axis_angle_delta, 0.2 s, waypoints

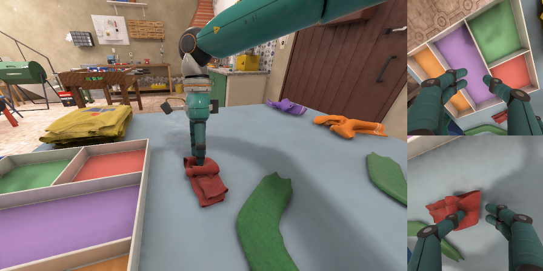R 484 -86 29, -22 4 -98, 96 -15 -22, 37, tips 0 -27 146, 12 26 146, -12 27 147. L 420 241 143, 0 0 -100, 87 -50 0, 27, tips 0 23 146, 12 -22 147, -12 -22 147. Base. Head -14 29. Camera 196 -23 244, 85 -22 -48, -25 -97 0

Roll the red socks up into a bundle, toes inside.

right position: -0.2 0.1 -0.4; gripper: 3.6; thumb: 0.0 0.0 0.0; index: 0.0 0.0 0.0; middle: 0.0 0.0 0.0
left position: 0.0 0.0 0.0; thumb: 0.0 -0.1 0.0; index: 0.0 0.1 0.0; middle: 0.0 0.1 0.0
base: 0.0 0.0 0.0
head: 0.2 0.3
